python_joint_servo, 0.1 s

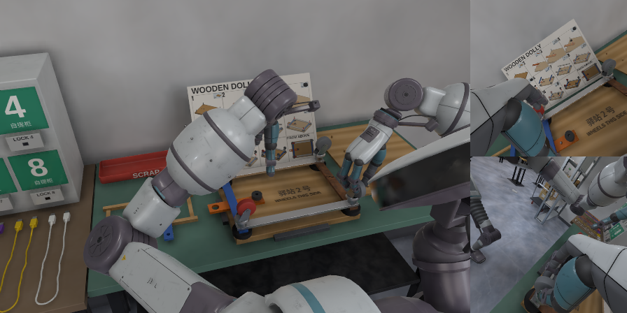R joints 120 59 -74 115 119 -76 -50, 599 -160 127, 0 1 -100, -25 97 1, 17, tips 21 38 153, 30 76 154, 5 74 156. L joints 106 33 -45 122 52 -115 61, 688 86 213, 0 0 -100, -100 0 0, 119, tips 21 14 152, 30 -130 154, 6 -130 154. Torso joints 280. Base. Camera -89 341 771, 80 -19 -57, -25 -97 -3
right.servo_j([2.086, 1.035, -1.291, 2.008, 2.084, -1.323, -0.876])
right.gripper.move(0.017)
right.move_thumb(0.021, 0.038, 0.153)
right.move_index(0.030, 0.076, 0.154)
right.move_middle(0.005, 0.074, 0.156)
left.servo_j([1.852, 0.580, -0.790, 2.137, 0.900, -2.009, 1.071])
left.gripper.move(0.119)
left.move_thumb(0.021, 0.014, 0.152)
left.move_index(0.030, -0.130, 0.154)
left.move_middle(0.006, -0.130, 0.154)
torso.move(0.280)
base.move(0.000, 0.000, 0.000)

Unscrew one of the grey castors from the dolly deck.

right.servo_j([2.078, 0.991, -1.276, 1.958, 2.130, -1.431, -1.026])
right.gripper.move(0.002)
right.move_thumb(0.022, 0.061, 0.146)
right.move_index(0.029, 0.060, 0.149)
right.move_middle(0.006, 0.062, 0.150)
